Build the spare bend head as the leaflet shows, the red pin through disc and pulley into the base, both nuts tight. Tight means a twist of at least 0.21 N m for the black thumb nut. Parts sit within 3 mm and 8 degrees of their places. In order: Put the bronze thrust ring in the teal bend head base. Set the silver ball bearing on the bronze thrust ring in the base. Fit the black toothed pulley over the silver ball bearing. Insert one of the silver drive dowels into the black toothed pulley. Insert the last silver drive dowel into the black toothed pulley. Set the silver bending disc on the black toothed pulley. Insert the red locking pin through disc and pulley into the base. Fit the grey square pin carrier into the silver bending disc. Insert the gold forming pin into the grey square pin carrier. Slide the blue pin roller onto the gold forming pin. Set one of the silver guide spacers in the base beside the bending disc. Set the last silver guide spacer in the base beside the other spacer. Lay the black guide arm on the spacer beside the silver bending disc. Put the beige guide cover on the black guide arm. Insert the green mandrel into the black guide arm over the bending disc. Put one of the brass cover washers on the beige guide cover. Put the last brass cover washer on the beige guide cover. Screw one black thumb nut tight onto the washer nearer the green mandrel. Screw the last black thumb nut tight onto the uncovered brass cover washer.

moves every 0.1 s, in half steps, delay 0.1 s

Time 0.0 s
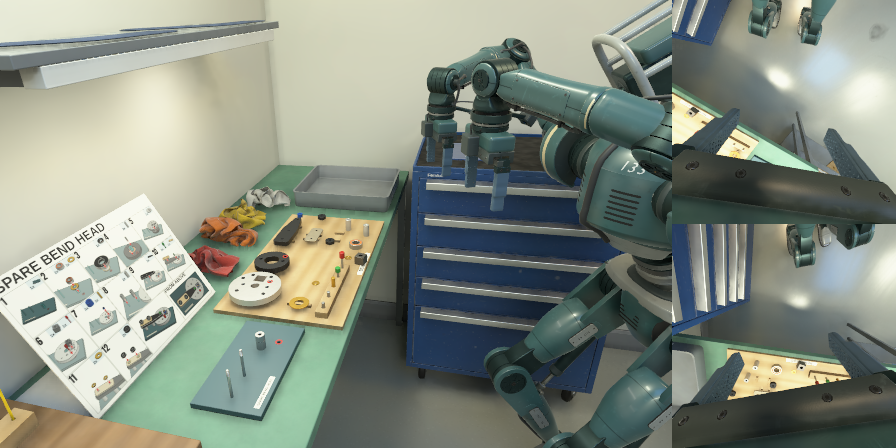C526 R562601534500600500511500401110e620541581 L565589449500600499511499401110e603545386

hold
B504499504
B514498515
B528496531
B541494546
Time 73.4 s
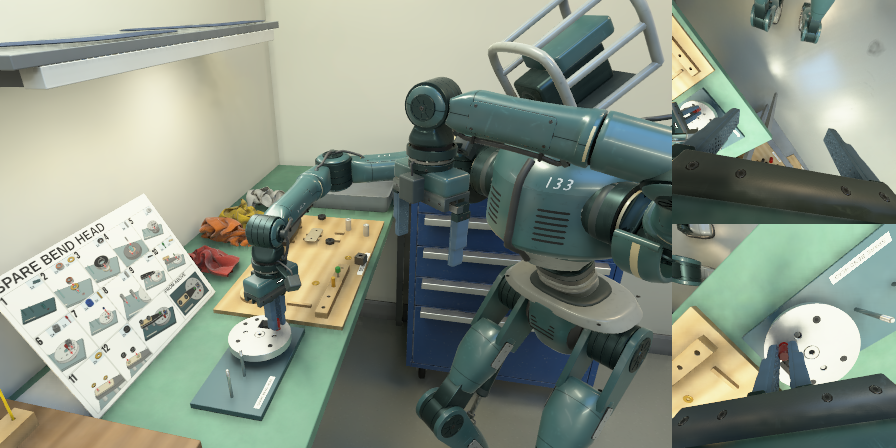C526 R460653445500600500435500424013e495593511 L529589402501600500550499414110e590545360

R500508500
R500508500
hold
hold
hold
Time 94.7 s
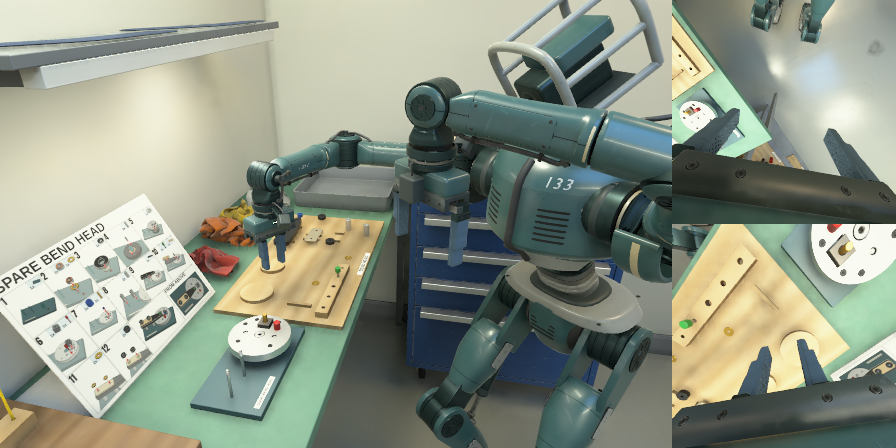C526 R456640488500600500425500434034e503590543 L529589402501600500550499414110e590545360

R507514615500512500500
R507512615501510499500
R507512615501510499500
R507512615500510500500
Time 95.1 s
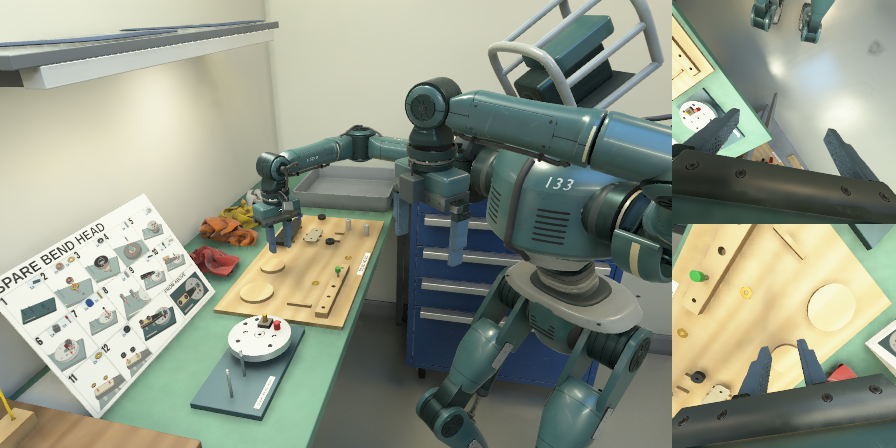C526 R458642512500600500420500440034e514591559 L529589402501600500550499414110e590545360

R505512613500512500500
R507512615500512500500
R507514615500510500500
R507514615501510499500
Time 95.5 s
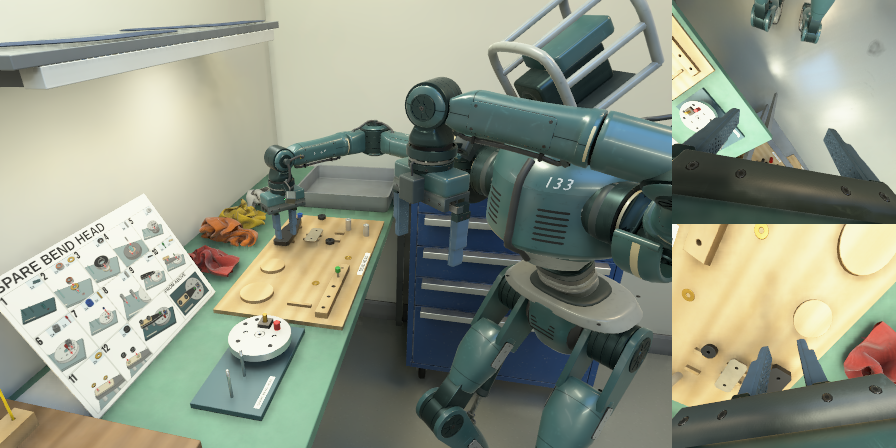C526 R460645536500600500415500447034e525590570 L529589402501600500550499414110e590545360

R505512613501512499500
R505512616500512500500
R507512615501510501500
R507514615501510501500
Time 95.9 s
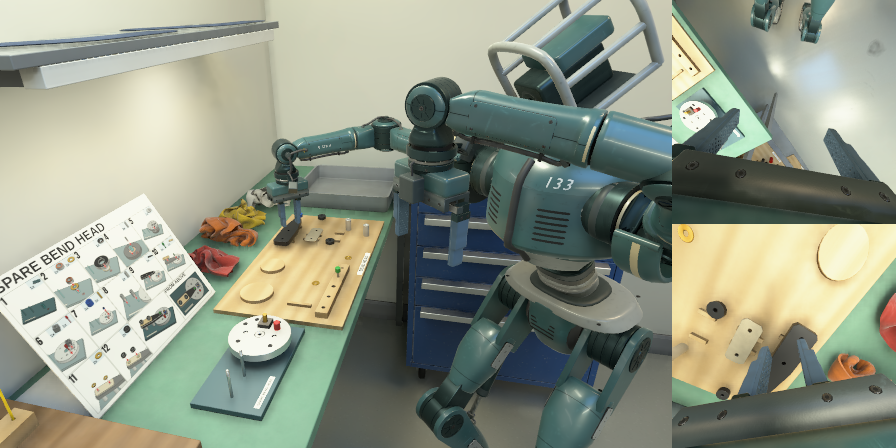C526 R462648560500600500412500453034e534589575 L529589402501600500550499414110e590545360

R507514615500512500500e518504510
R505514616500512500500
R505512616500510500500
R505512616503510500500
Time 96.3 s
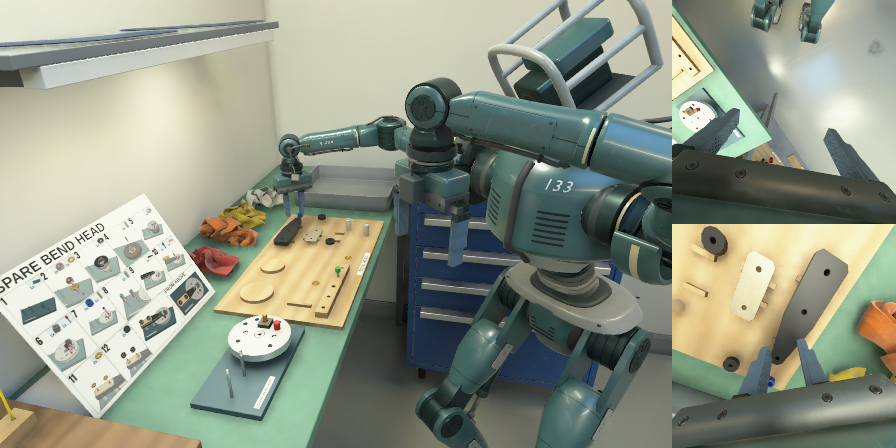C526 R464651584500600499408500460034e538589578 L529589402501600500550499414110e590546360

R505516611503512500500
R503528585
R503538555501506501500
R501528527
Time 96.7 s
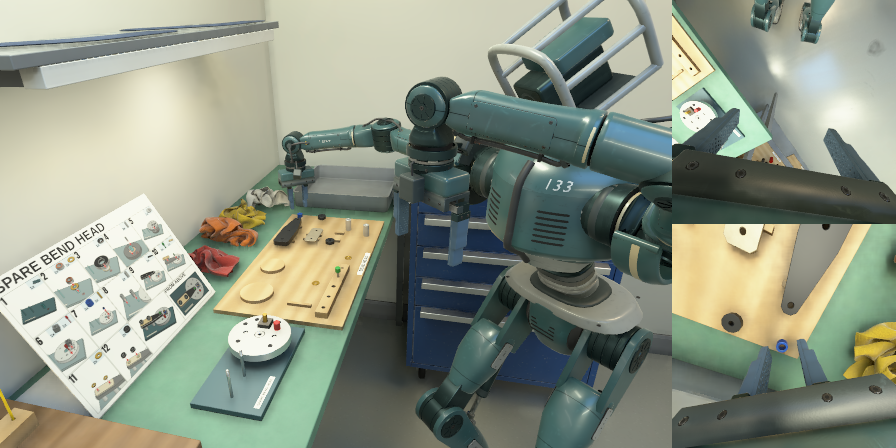C526 R465655604500600500406500466034e535590576 L529589402501600500550499414110e590546361

hold
hold
hold
hold
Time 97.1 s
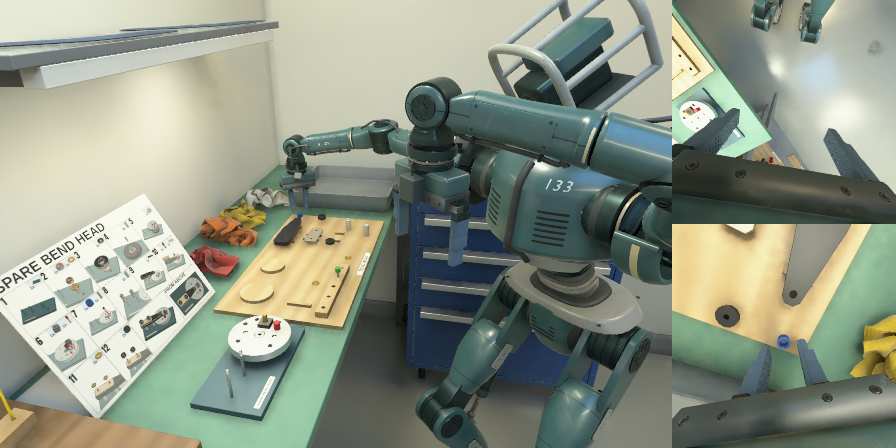C526 R465657606500600500405500468034e533591575 L529589402501600500550499414110e590546361

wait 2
R501514499499500499500
R503528497
R502532496
R500526497
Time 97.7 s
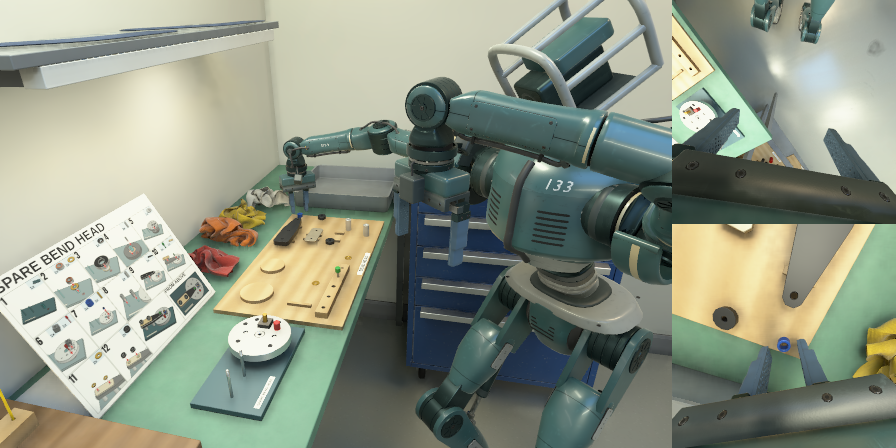C526 R466660606500600500405500467034e532591574 L529589402501600500550499414110e590546361

R501516501
hold
R500500500
R500500497500500500466
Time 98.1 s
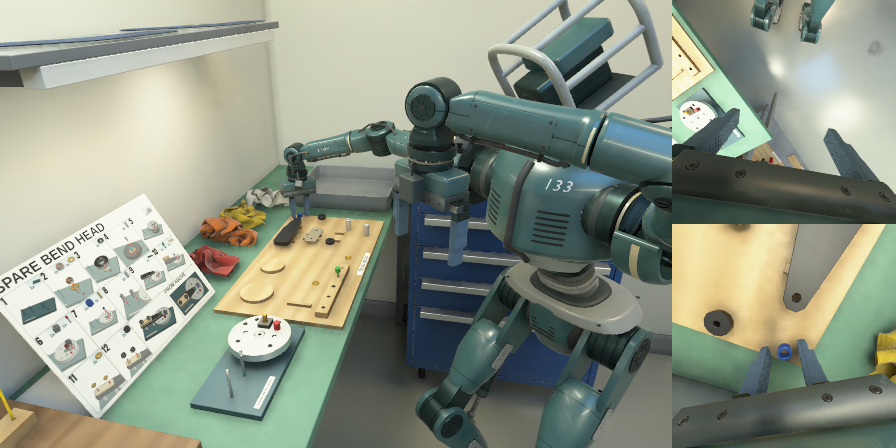C526 R466664606500600500405500467034e531592574 L529589402501600500550499414110e590546361

hold
hold
hold
hold
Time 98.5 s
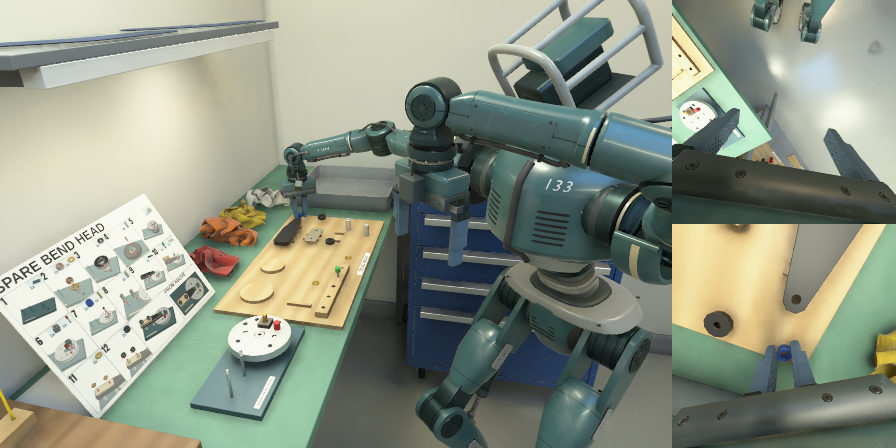C526 R466664606500600500405500467017e531592574 L529589402501600500550499414110e590546361

hold
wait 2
R499468493
R498440480500498500500
R496436449500494500500
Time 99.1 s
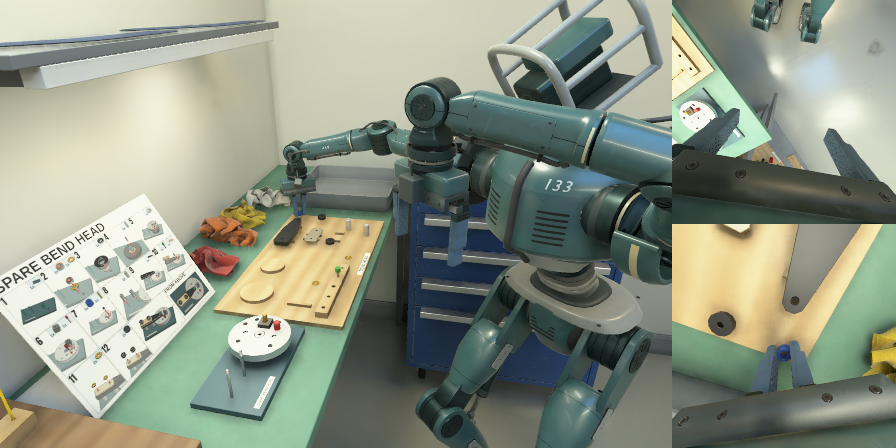C526 R465660605500600500405500467016e532591575 L529589402501600500550499414110e590546361

R495454416500492500500
R494472395500490500500
R495484389499488499500
R495492387499488499500
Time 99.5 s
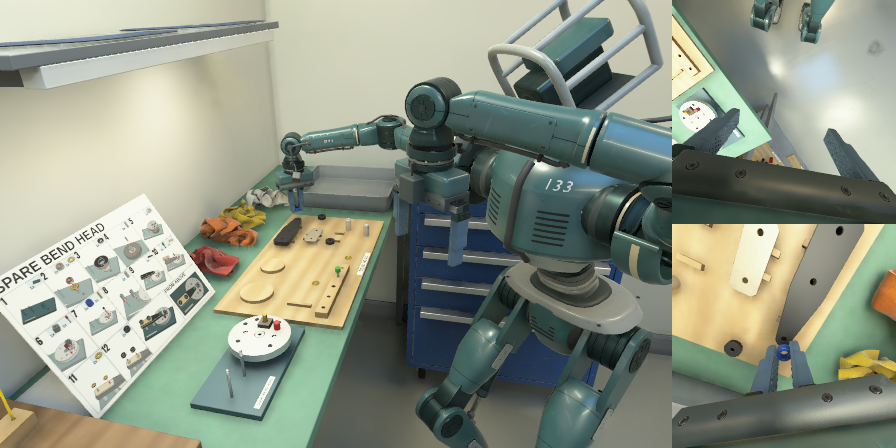C526 R464651587500600500408500462016e538588578 L529589402501600500550499414110e590546361

R495492387499490499500
R496492388499490499500
R493492388497490500500
R493492388499488501500
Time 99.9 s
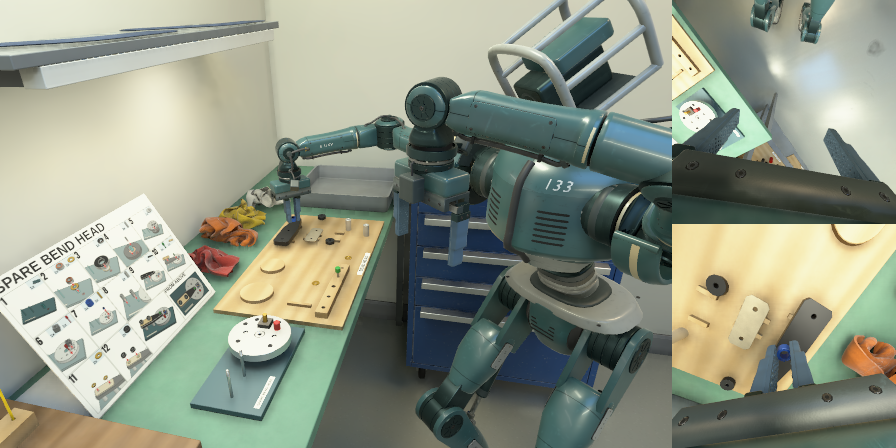C526 R463649564501600500411501455016e536589577 L529589402501600500550499414110e590546361

R493490388500488500500
R495492389499490499500
R493492388499490499500
R495492389500490500500
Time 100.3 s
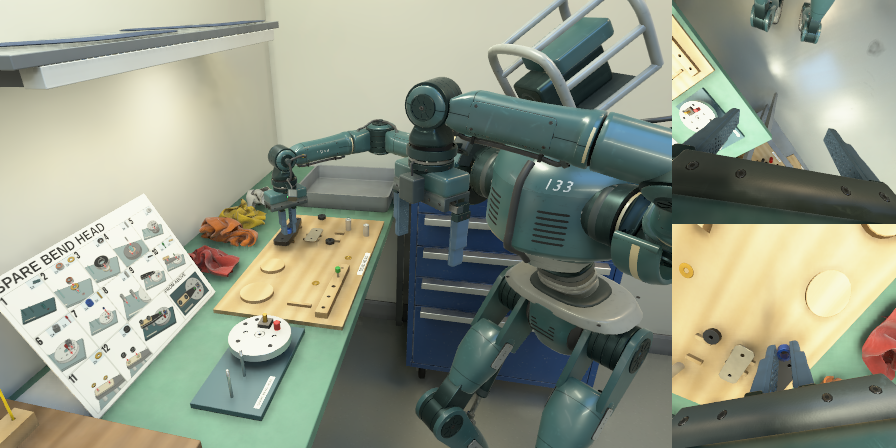C526 R461648541501600500415500448016e529591573 L529589402501600500550499414110e590546361

R493490388500488500500
R495490389500488500500e449506455 Le500500500
R493492391499490501500
R493490391499490501500
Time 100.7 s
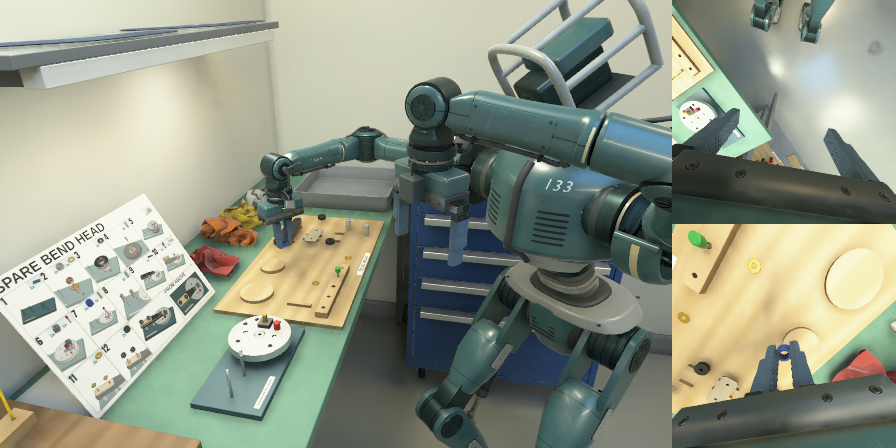C526 R459646517500600500419501441016e519593565 L529589402501600500550499414110e590546361

R493492388499490499500
R493490388500488500500
R493492388500488500500
R493492388499490501500
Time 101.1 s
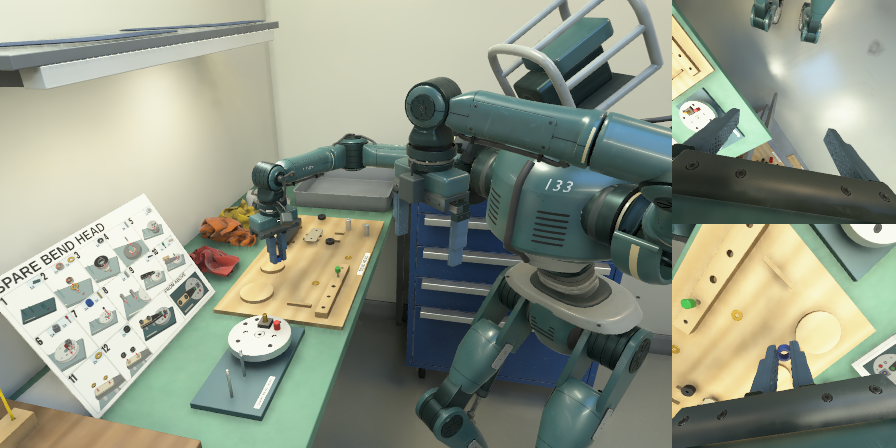C526 R457644494501600500424501435016e508595552 L529589402501600500550499414110e590546361

R493492388499490501500
R493490391499490501500e463496411
R493490391500490500500e469488409
R492492389500488500500e476492405
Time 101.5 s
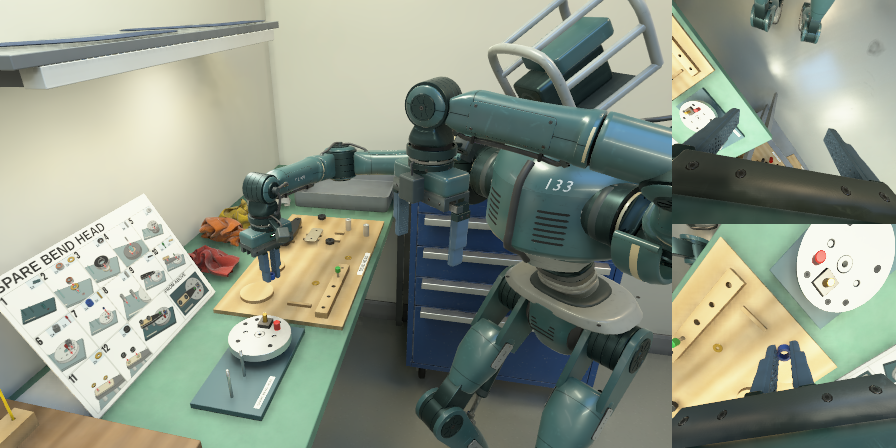C526 R455642471501600500429500430016e499595534 L529589402501600500550499414110e590545361

R493494391499488501500
R497510415499492501500
R497526445499496501500
R498524474
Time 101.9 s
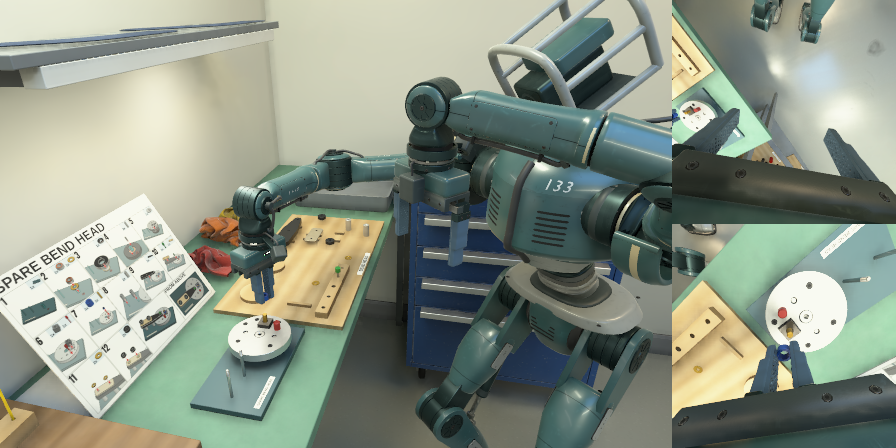C526 R454643451500600500434500425016e495594515 L529589402501600500550499414110e590546361

hold
hold
hold
hold
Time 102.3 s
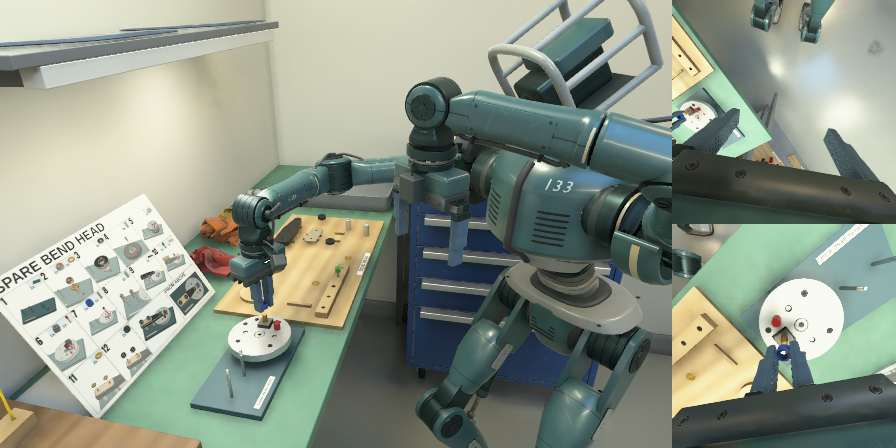C526 R454645449500600499434499425016e495595512 L529589402501600500550499414110e590546361

R500502500
R500506500
R500510500
R500512500
R500512500
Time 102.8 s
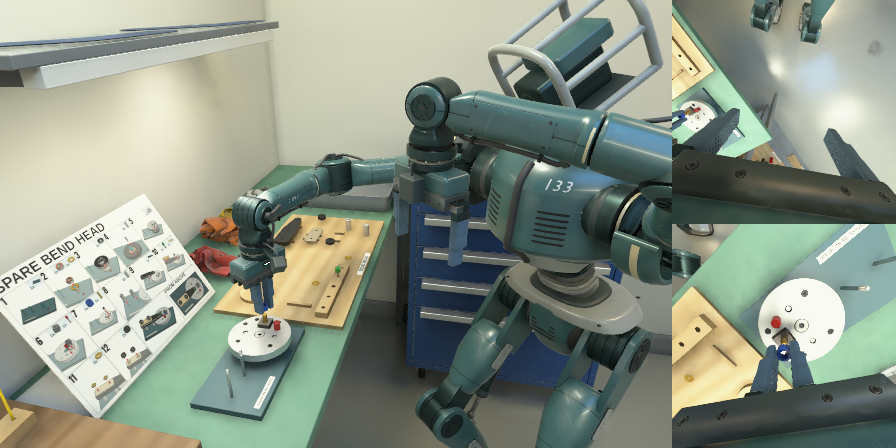C526 R454646449500600499434500425016e495596512 L529589402501600500550499414110e590546361

R500510500
R500510500
R500508500
R500506500
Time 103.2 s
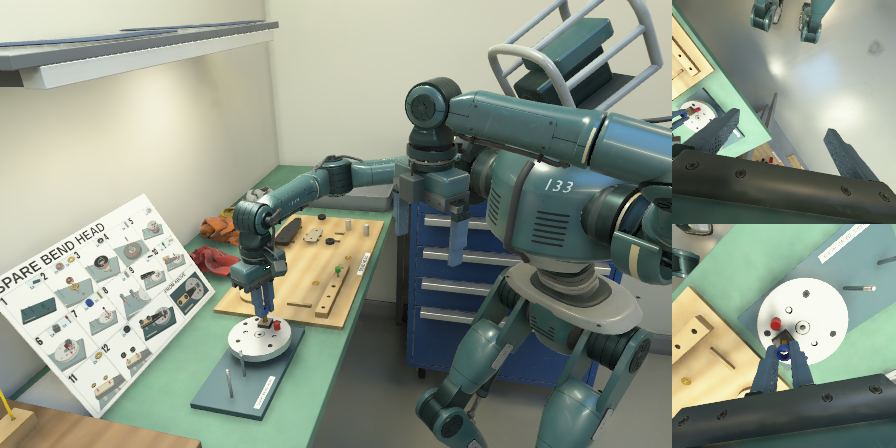C526 R454648449500600499434500425016e495597512 L529589402501600500550499414110e590546361

R500506500
R500508500
R500510500
R500510500501498499500
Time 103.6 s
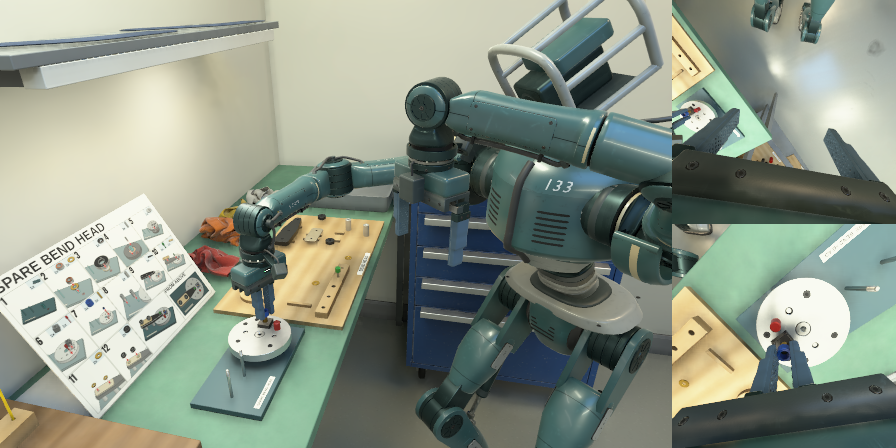C526 R454650449500600499434500425016e495597512 L529589402501600500550499414110e590546361

R500512500
R500512500
R500512500
R500508500
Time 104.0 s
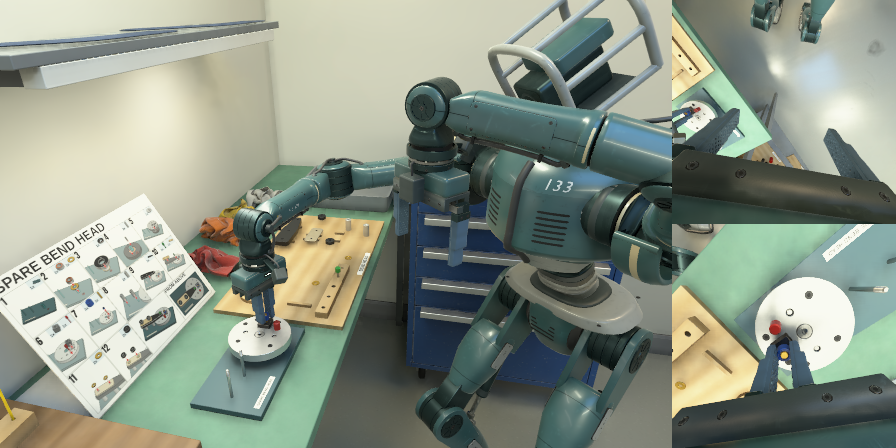C526 R454652449501600500435500424016e495598511 L529589402501600500550499414110e590546361

R500506500
R500506500
hold
hold
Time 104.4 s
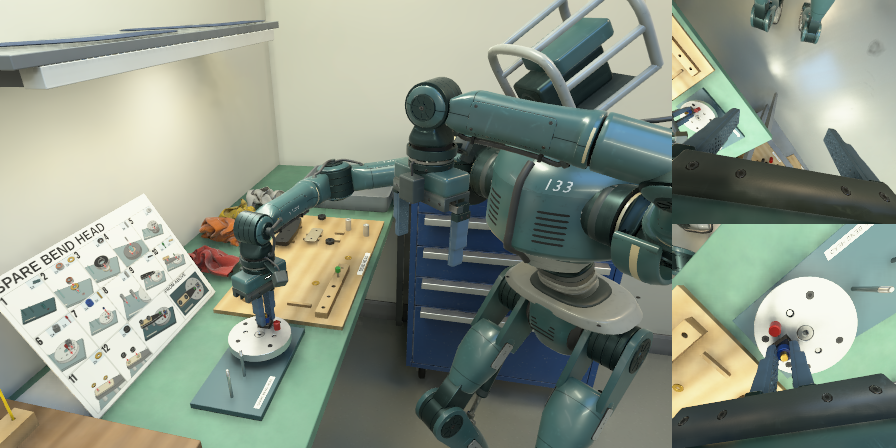C526 R454653449501600500435500424016e495599511 L529589402501600500550499414110e590546361

hold
hold
R500502500500500500510
hold
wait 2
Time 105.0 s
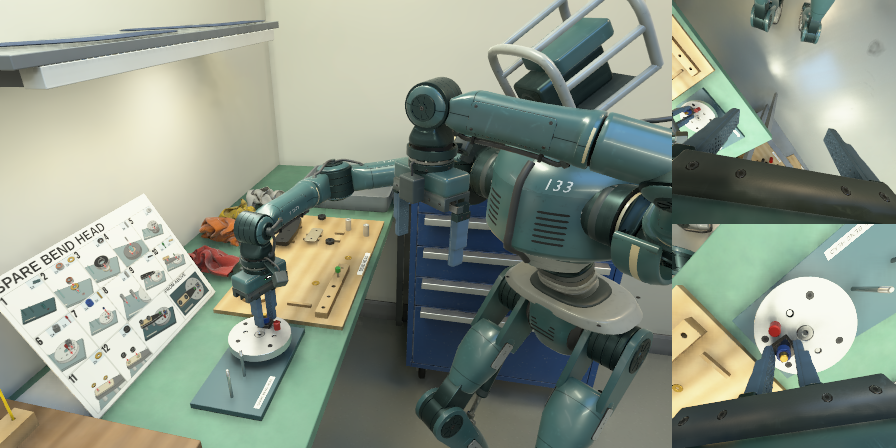C526 R454653449500600500435500424026e495599511 L529589402501600500550499414110e590546361

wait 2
R500474500
R500448500
R500434500
R500442500
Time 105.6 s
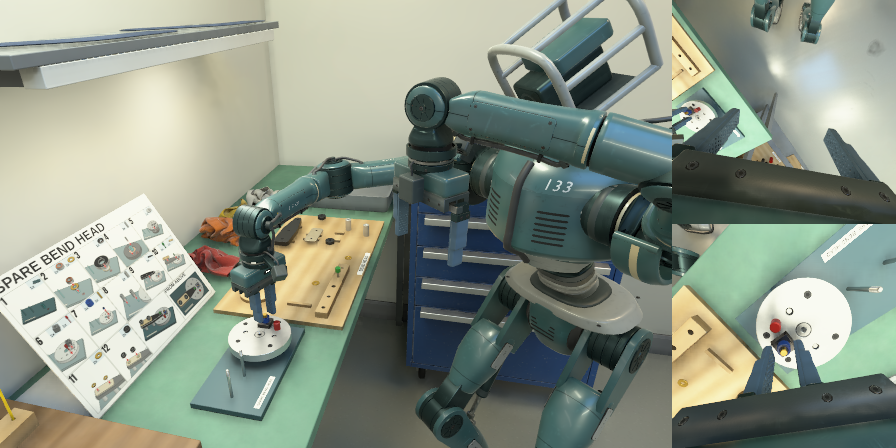C526 R454648449501600500435500424026e495597512 L529589402501600500550499414110e590546361

R500464500
hold
hold
hold
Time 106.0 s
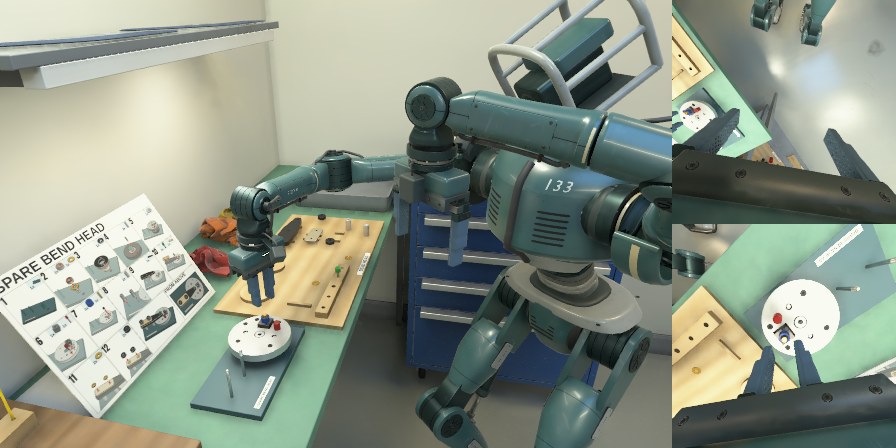C526 R454640449501600500435500424026e495594511 L529589402501600500550499414110e590546361

B502502500
B509508500
B518517501
B525525501
B530529501
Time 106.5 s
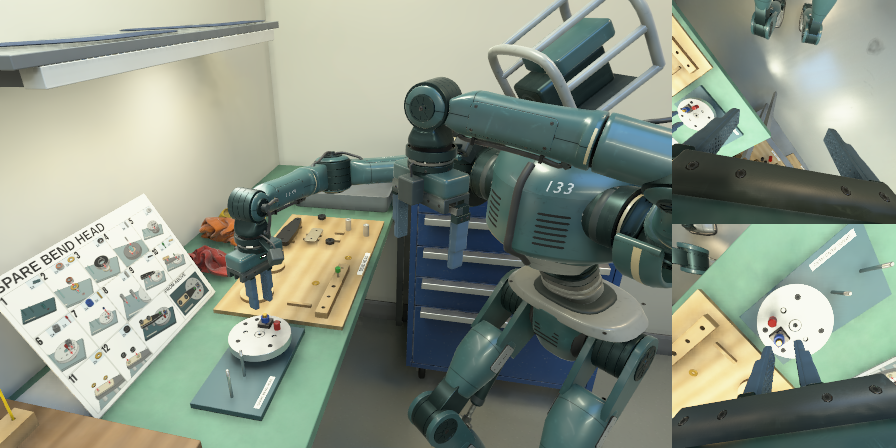C526 R453640445501600499435500424026e493594507 L528589398501600499550499414110e588546356

B531530501
B529527501
B522521500
B513513500
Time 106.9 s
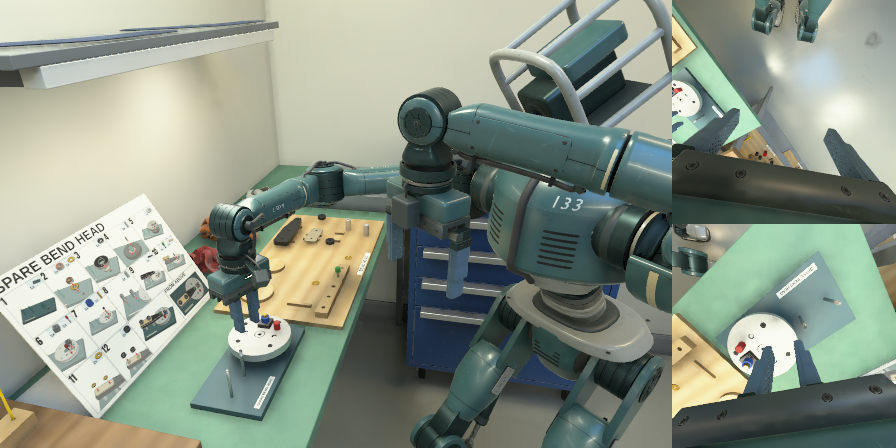C526 R448641427501600500435500424026e489594490 L523589380501600500551499414110e584546339

hold
hold
hold
hold
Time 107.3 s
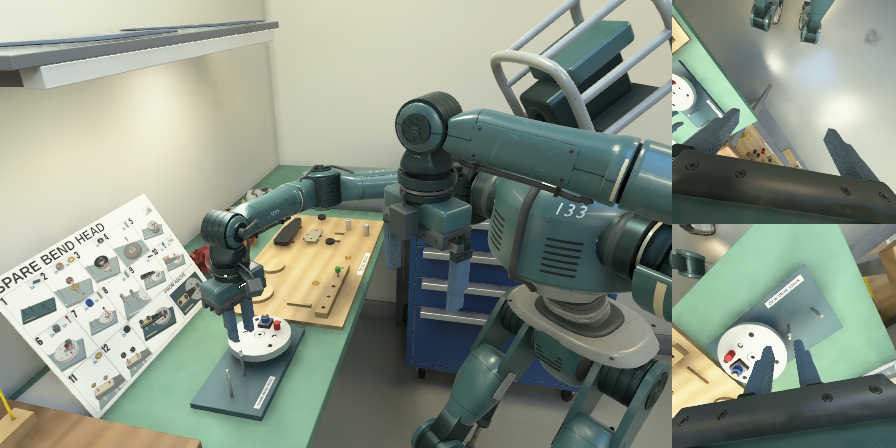C526 R447640423501600500435500424026e487594485 L522589376501600500551499414110e583546335

hold
hold
hold
R512502530500502500508
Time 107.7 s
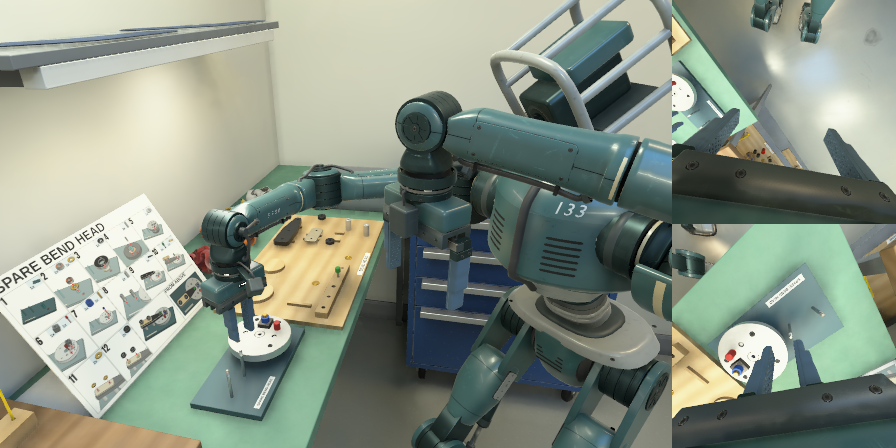C526 R447640423501600500435500424026e487594485 L522589376501600500551499414110e583546335

R524502563500504500500
R531502591500506500500
R535504599500506500500
R537504603500506500500
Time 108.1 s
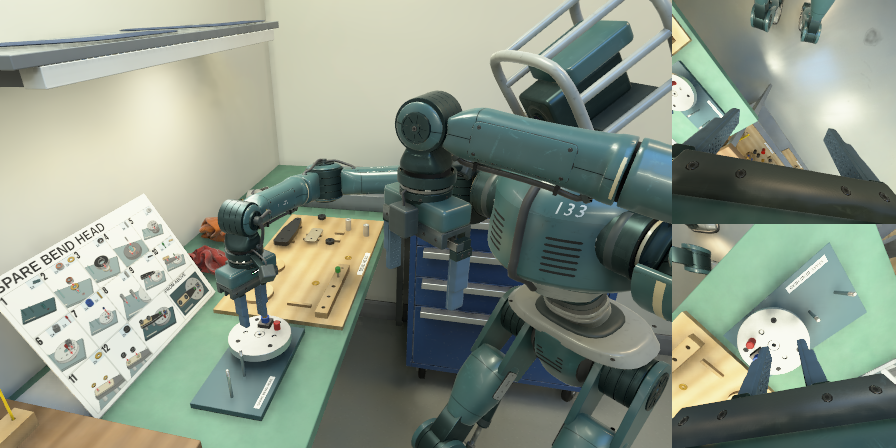C526 R452641437500600500433500426034e489594498 L522589376501600500551499414110e583546335

R538504604500506497500
R539504606500508497500
R539504606501508499500
R538504604501508499500
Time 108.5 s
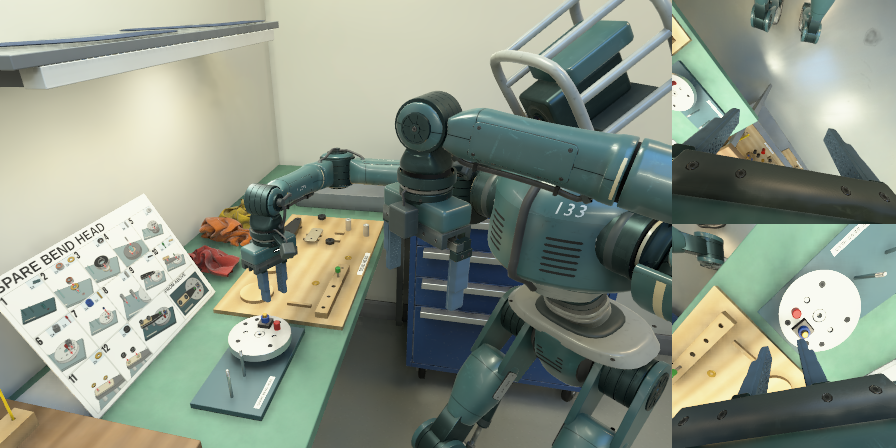C526 R460642458500600499429500429034e497595520 L522589376501600500551499414110e583546335

R538504604501506499500
R538504604500506500500
R538504604500506500500
R538504604501506499500
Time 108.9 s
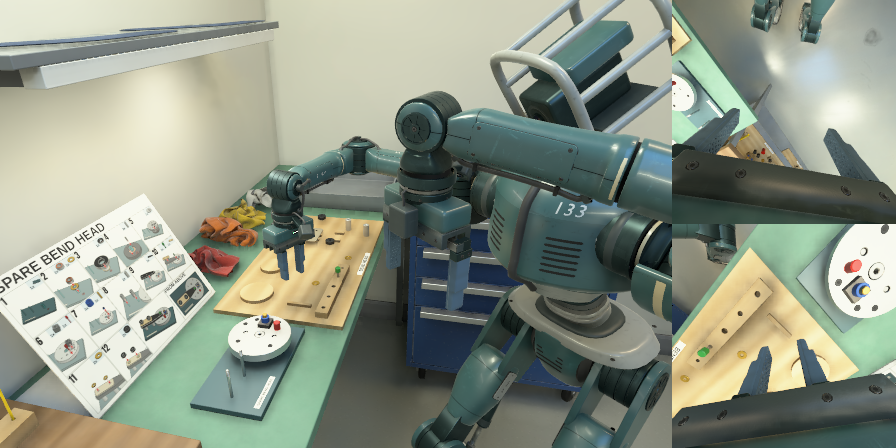C526 R468643480500600500426499433034e511593538 L522589376501600500551499414110e583546335

R538504604501508499500
R535504604500508500500
R537504606500506500500e592484548
R538504604501506499500
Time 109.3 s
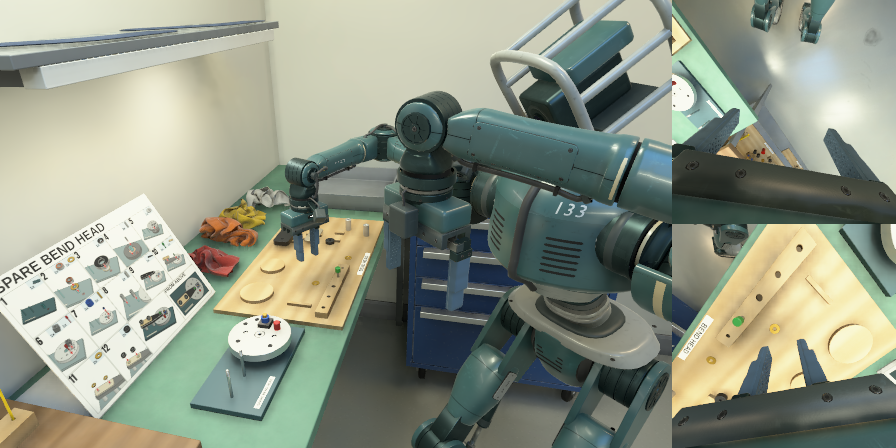C526 R476643502500600500423500437034e529589551 L522589376501600500551499414110e583546335

R537504603501508499500
R537504603501508499500
R537504606500506500500
R535504604500506500500e580490512
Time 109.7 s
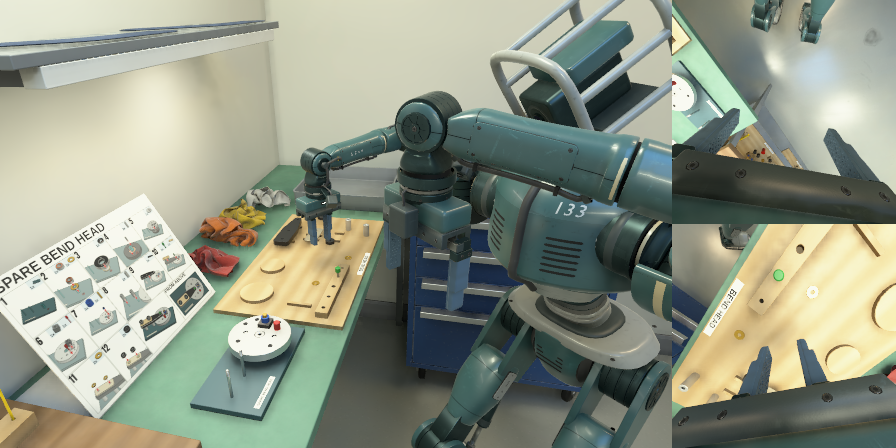C526 R485644523500600500420500441034e548585558 L522589376501600500551499414110e583546335

R535504604500508500500e576496508
R535504604500508500500e566496503
R538504604501506499500e561494500
R537504606501506499500e554498499
